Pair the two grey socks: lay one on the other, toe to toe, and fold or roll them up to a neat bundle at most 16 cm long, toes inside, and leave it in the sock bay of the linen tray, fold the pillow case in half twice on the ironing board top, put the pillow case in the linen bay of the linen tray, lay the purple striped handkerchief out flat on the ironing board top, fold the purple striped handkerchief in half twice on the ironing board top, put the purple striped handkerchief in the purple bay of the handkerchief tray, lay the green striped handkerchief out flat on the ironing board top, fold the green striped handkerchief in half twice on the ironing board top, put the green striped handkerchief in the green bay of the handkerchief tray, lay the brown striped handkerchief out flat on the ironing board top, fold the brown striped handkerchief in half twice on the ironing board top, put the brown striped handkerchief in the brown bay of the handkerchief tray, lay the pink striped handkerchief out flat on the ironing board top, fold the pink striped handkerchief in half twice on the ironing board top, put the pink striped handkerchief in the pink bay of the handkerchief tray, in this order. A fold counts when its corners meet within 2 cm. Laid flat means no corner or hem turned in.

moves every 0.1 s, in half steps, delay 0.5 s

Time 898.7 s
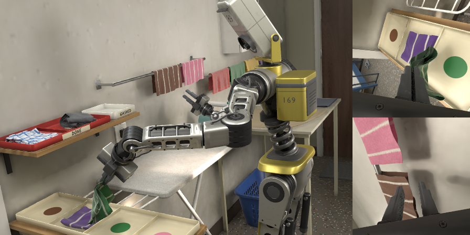C514 R501596781432441543450581531026e605600751 L431616541444571543568569474003e534579519

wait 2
L496504501
L489512502
L485518503
L483524502e482506506
L489528502
L496532501500500498500
L503532503499500496500
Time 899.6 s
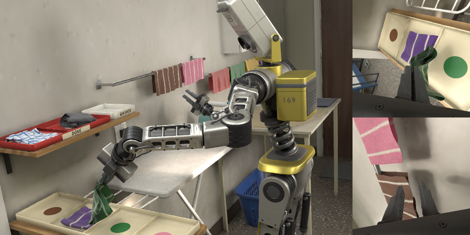C514 R501596781432441543450581531026e605600751 L430617541444571543568569474003e533578520

L508530502499500496500
L516528502499498496500
L518526502499498496500
L520526503499500496500
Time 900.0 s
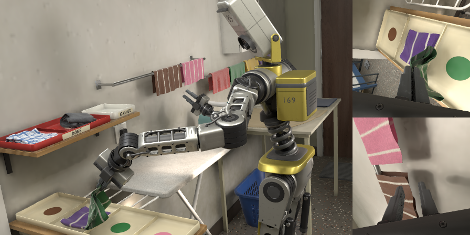C514 R501596781432441543450581531026e605600751 L427623542444571543568569474003e530579521

L520526501501502496500
L520524501500502498500
L519520504498502500500
L518514504
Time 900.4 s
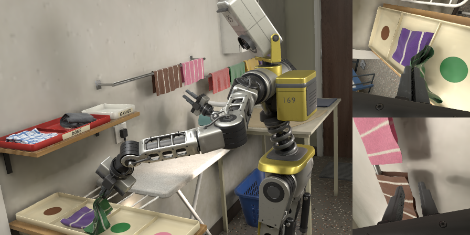C514 R501596781432441543450581531026e605600751 L429629542446573542570567475003e531580520

L512508503
L505504503500502498500
hold
hold
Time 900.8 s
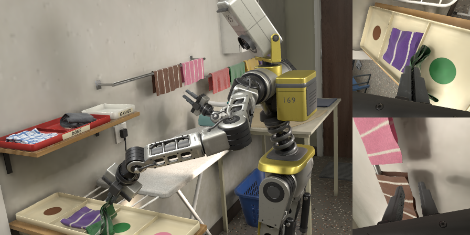C514 R501596781432441543450581531026e605600751 L434635543448574543571565474003e534581520

hold
hold
L504504499
L511510496
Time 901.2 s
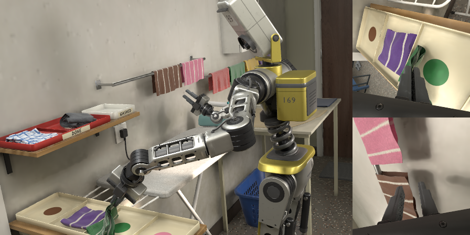C514 R501596781432441543450581531026e605600751 L436636543449574543571565473003e535581520

L515514497
L519516498
L519518498498500500500
L519520496
L519520498
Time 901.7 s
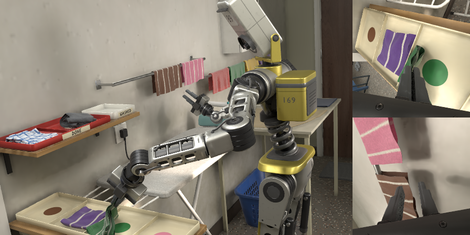C514 R501596781432441543450581531026e605600751 L437637543449575543571565472003e536581519

L519520498500502498500
L519520498
L519518498
L520516501498502502500
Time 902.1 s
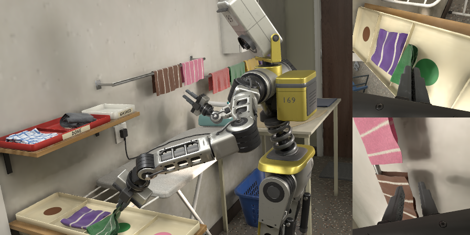C514 R501596781432441543450581531026e605600751 L441641543449575542571564472003e539583519

L523516499498504502500
L520516501498504502500
L520514503497504503500
L520514503
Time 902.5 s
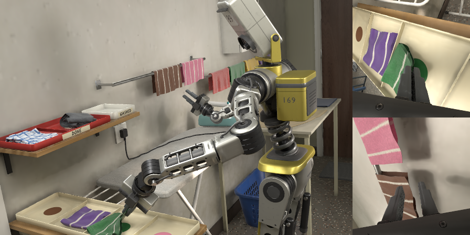C514 R501596781432441543450581531026e605600751 L445646542450575543571564472003e542584519

L520514503500504502500
L516512504500504502500
L510508502500502502500
hold
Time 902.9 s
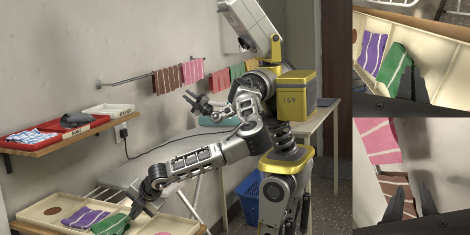C514 R501596781432441543450581531026e605600751 L450649543449575543569565468003e546585519

hold
L500500500
hold
L500500500500500500515
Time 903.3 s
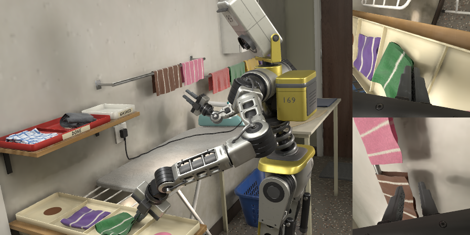C514 R501596781432441543450581531026e605600751 L453652543449574543567566466003e550587519

L500502500498500500506
L502502500498500500505
hold
L500500502
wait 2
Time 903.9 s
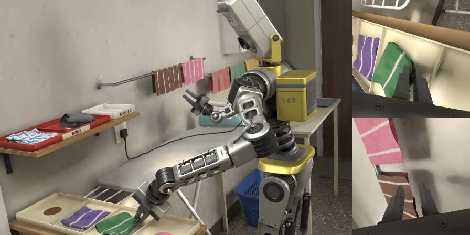C514 R501596781432441543450581531026e605600751 L454652543449574543567566466009e550587519

L505500507
L511500513500502500504
L518498512
L520494511
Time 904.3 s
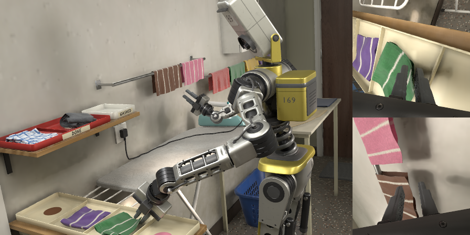C514 R501596781432441543450581531026e605600751 L454652543449575543567566466014e550587519

L522492509
L525486508
L524476503
L520466501500500500504
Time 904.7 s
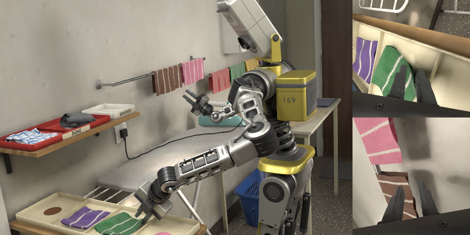C514 R501596781432441543450581531026e605600751 L456652546449575543567566465018e551586519

L513456497e523490499
Re497494503 L504452491
L493452486
L481456483
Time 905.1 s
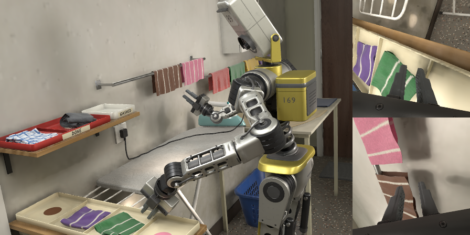C514 R501596781432441543450581531026e605600751 L461648547449575543567566465018e557584519

L478468487
L481482492502500500503
L491492496
L497498497500500500495
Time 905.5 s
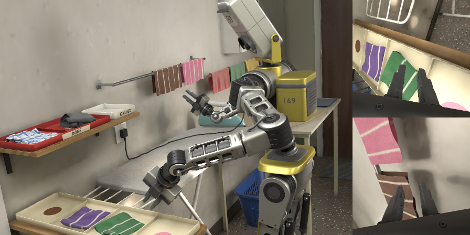C514 R501596781432441543450581531026e605599751 L462638545449575543567566465022e560580518

hold
L500500500
hold
hold
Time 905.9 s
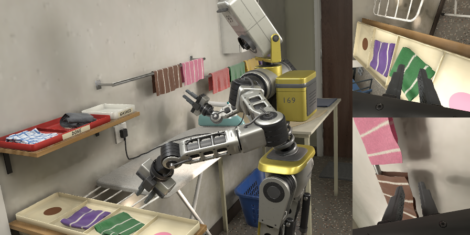C514 R501596781432441543450581531026e605599751 L459633543449574544567566465025e558580518

L497492520502500502500
L492482543503502505505
L488474563502504509500
L483470574502506511500
L484472580504508511500
L487476583506506512500
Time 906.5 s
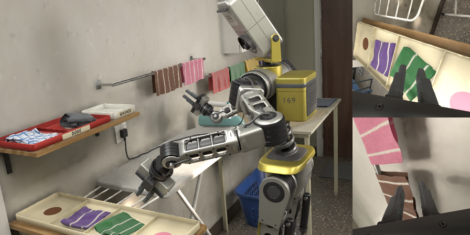C514 R501596781432441543450581531026e605599751 L458633543449574543567566466020e557579518

L493480585506506512500e478500499
L494484587506506512500
L496488589508508512500
L498492590508508512500
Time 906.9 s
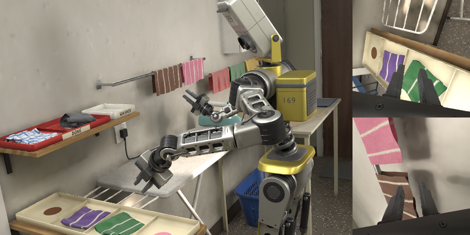C514 R501596781432441543450581531026e605599751 L455627558446570547561571464025e554578517

L503494585508506512500e466502505
L507496584509506512500
L507496584509508512500e465520508
L507498586508508512500
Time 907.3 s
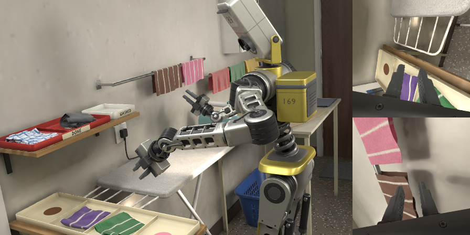C514 R501596781432441543450581531026e605600752 L454623577442563552553577465025e548577517

L507496586508506512500
L507498584508506512500e453534518
L505498569506506510500e453514516
L501500549503504507500e450482511
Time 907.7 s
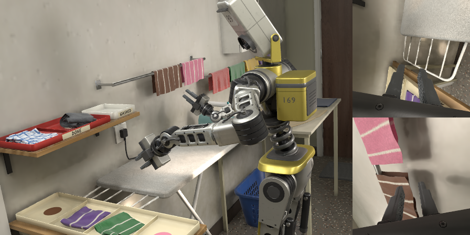C514 R501596781432441543450581531026e605599751 L454622596440554559543584467025e540578518

L501500541503502505500e438452510
L505502542505504505504e430440517
L506498553505504507500e421442531
L510494564506504508500
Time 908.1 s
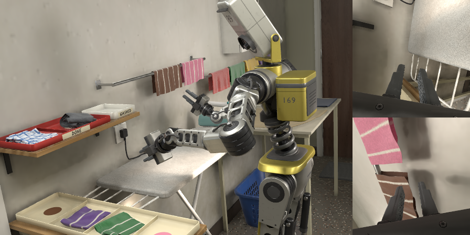C514 R501596781432441543450581531026e605599751 L456622615439545565534589470025e530585522

L511492570508504510497
L511492578508506510500e410466572
L513492587510506510500e418492580
Re498496498 L516496590511502513500e427520584
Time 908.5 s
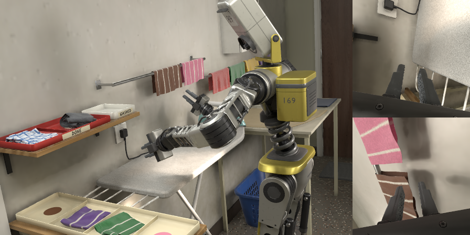C514 R501596781432441543450581531026e605599751 L457622625439541568529591471029e515574526

L521496589513498513500e440538585
L524500592518498512500
L523502589516498512500
L520494585513498513500
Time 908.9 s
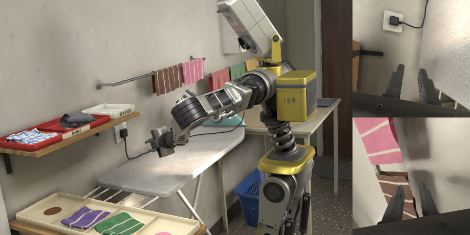C514 R501596780432441543450581531026e605601752 L459620641439532572521595475026e495567542

L522496583513498513500
L520496585513498513500e482538598
L520496585514498511500
L519496580516498512500
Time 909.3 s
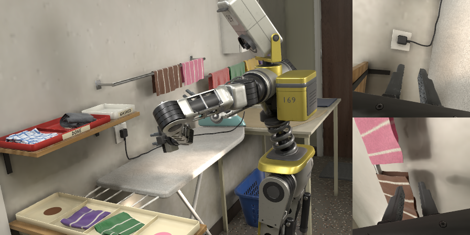C514 R501596781432441543450581531026e605599751 L463619661436518575512598486026e483575562

L519496578515498514500e507534588
L519490580513498513500
L518484584513496513500
L511482585517494516500e525526590
